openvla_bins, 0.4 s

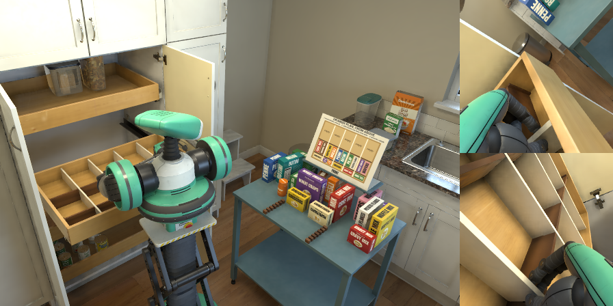R -419 47 2228, -29 67 68, -77 26 -59, 2, tips 14 37 124, 23 54 126, 5 55 125, -10 43 56, -22 42 51. L -279 131 2098, -16 75 64, -76 32 -57, 0, tips 15 -38 124, 16 -55 125, 7 -45 63, -10 -43 56, -22 -42 50. Base. Camera 2153, 4 -86 -50

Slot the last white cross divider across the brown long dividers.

128 130 129 128 128 128 0 124 113 135 130 136 132 128 133 131 128 128 128 128 128 128 128 130 129 128 128 128 0 127 142 134 125 115 135 128 128 128 128 128 128 128 128 128 128 128 128
